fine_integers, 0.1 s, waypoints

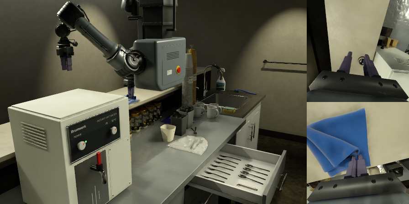R 344 -163 1178, 0 0 -100, -13 -99 0, 6. L 443 289 1432, 0 0 -100, -100 6 0, 36. Base. Camera -846 1318 1667, 54 -80 -27, -83 -56 -2
34360,-16317,117815,-31340,1984,31,621,44270,28930,143159,21525,-22818,7,3614,0,0,0

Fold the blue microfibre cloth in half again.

34358,-16328,117837,-31435,2151,-40,2815,44271,28908,143179,21649,-22813,11,3614,31,12,-2
